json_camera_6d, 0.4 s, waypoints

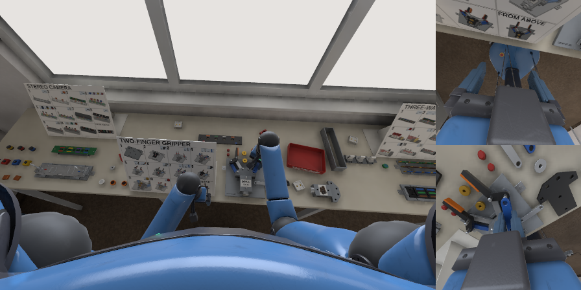R 195 100 874, 0 52 86, 82 49 -30, 15. L -92 239 760, 0 51 86, 100 6 -4, 94. Base. Camera 886, 0 -51 -86
{"right": {"position": [0.195, 0.100, 0.874], "rotation": [0.578, -0.699, 0.421, 0.816, 0.493, -0.302], "gripper": 0.015}, "left": {"position": [-0.092, 0.239, 0.760], "rotation": [0.068, -0.855, 0.514, 0.998, 0.057, -0.037], "gripper": 0.094}, "base": [0.000, 0.000, 0.000]}

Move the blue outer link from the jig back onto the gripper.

{"right": {"position": [0.196, 0.102, 0.879], "rotation": [0.553, -0.715, 0.427, 0.833, 0.473, -0.288], "gripper": 0.009}, "left": {"position": [-0.092, 0.239, 0.760], "rotation": [0.068, -0.855, 0.514, 0.998, 0.056, -0.037], "gripper": 0.094}, "base": [0.000, 0.000, 0.001]}
